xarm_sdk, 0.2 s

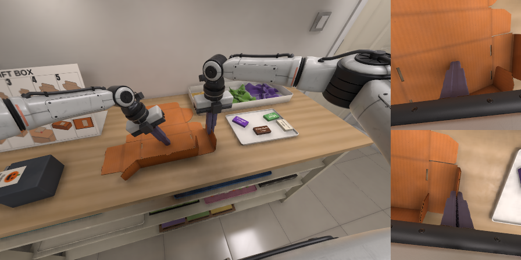R 543 -169 904, 0 -1 -100, 4 -100 1, 2. L 554 17 865, 3 -39 -92, 4 -92 39, 0. Base. Camera 146 -17 1326, 69 -15 -71, -22 -98 0
right.set_servo_cartesian([543.4, -168.7, 904.1, 179.2, -0.1, 2.2])
right.set_gripper_position(13)
left.set_servo_cartesian([553.6, 17.1, 865.1, 156.7, -0.5, 2.5])
left.set_gripper_position(0)
base.move(0.0, 0.0, 0.0)

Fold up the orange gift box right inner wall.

right.set_servo_cartesian([544.8, -164.1, 913.0, 175.6, 0.1, 2.2])
right.set_gripper_position(0)
left.set_servo_cartesian([550.0, 13.7, 844.1, 157.0, 0.1, 2.1])
left.set_gripper_position(3)
base.move(0.0, 0.1, 0.0)
